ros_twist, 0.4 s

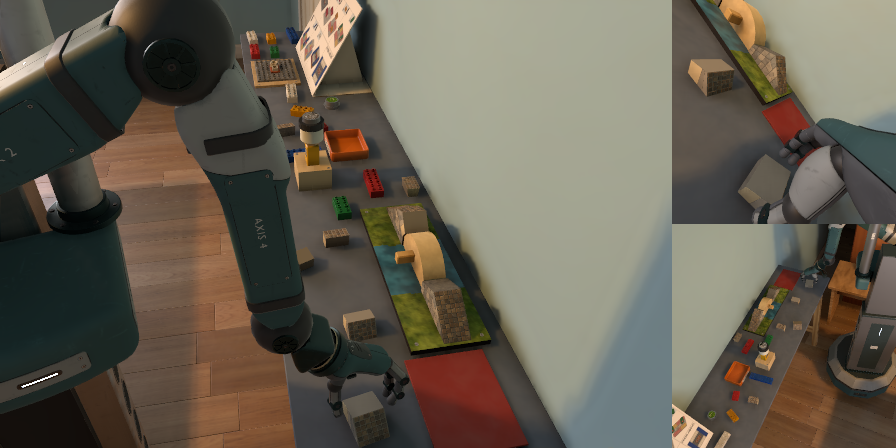R 153 476 843, 13 -1 -99, 4 100 0, 67, tips 15 6 125, 21 87 126, 4 88 125. Base. Camera 581 241 1565, -72 31 -62, 40 92 1

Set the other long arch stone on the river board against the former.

twist: {linear: {x: -0.001, y: 0.001, z: -0.041}, angular: {x: 0.00, y: 0.00, z: 0.00}}
gripper: {position: 0.067}
thumb: {thumb_x: 0.000, thumb_y: 0.000, thumb_z: 0.000}
index: {index_x: 0.000, index_y: 0.000, index_z: 0.000}
middle: {middle_x: 0.000, middle_y: 0.000, middle_z: 0.000}
cmd_vel: {linear: {x: 0.000, y: 0.000}, angular: {z: 0.000}}
